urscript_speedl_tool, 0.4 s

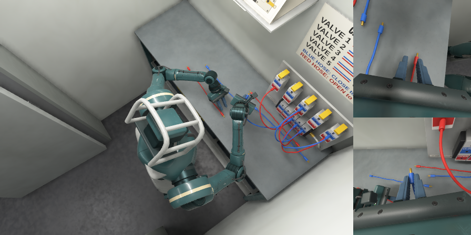R 222 1182 521, 34 68 65, 83 12 -55, 11. L 112 1330 537, 33 79 -52, -81 -4 -58, 21. Base. Camera 1393, -12 93 34, 99 12 0

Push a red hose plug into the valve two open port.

speedl(in_tool([0.210, 0.121, -0.024, -0.41, -0.19, 0.60]), a=5) # right
rq_move(254) # right
speedl(in_tool([0.000, 0.041, 0.043, 0.01, -0.09, 0.11]), a=5) # left
rq_move(205) # left
set_base([0.000, 0.000, 0.000])
